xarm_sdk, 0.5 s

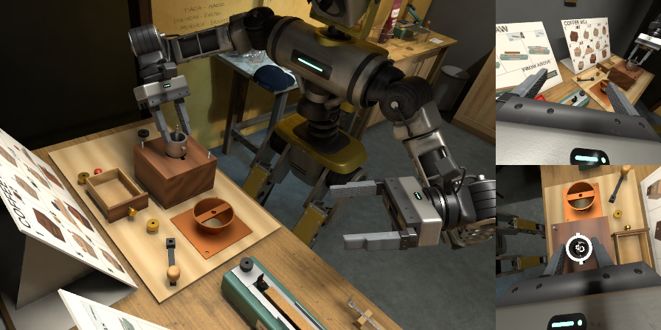R 411 -109 156, -1 57 -82, 100 4 1, 47. L 423 319 262, 67 -69 -28, -74 -67 -11, 110. Base. Camera 854 452 643, -63 -49 -61, -70 70 16
right.set_servo_cartesian([411.4, -108.7, 156.0, 179.4, -35.0, 92.4])
right.set_gripper_position(365)
left.set_servo_cartesian([423.0, 318.6, 262.3, -158.0, -72.2, -69.0])
left.set_gripper_position(850)
base.move(0.0, 0.0, 0.0)

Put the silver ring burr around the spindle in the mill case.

right.set_servo_cartesian([411.5, -108.6, 132.0, 179.4, -35.1, 92.4])
right.set_gripper_position(287)
left.set_servo_cartesian([422.9, 318.6, 262.4, -158.0, -72.2, -69.0])
base.move(-0.1, 0.0, 0.0)
